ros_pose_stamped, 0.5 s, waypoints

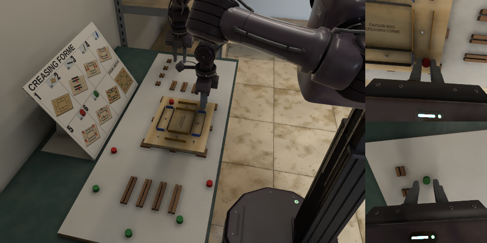R 561 -371 52, 0 0 -100, -100 0 0, 30. L 407 -94 55, 0 0 -100, 0 -100 0, 17. Base. Camera 295 738 733, 16 -72 -68, -98 -22 0
right_pose: {position: {x: 0.5608, y: -0.3710, z: 0.0516}, orientation: {x: -0.706, y: 0.709, z: 0.001, w: 0.001}}
right_gripper: {position: 0.0299}
left_pose: {position: {x: 0.4074, y: -0.0935, z: 0.0546}, orientation: {x: -1.000, y: -0.001, z: 0.000, w: 0.000}}
left_gripper: {position: 0.0171}
base: {forward: 0.0000, left: 0.0000, turn_left: 0.000}

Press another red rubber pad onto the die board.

right_pose: {position: {x: 0.5608, y: -0.3709, z: 0.0515}, orientation: {x: -0.706, y: 0.709, z: 0.000, w: 0.001}}
left_pose: {position: {x: 0.4080, y: -0.0929, z: 0.0501}, orientation: {x: -1.000, y: -0.001, z: 0.000, w: 0.000}}
left_gripper: {position: 0.0003}
base: {forward: -0.0001, left: -0.0001, turn_left: 0.000}
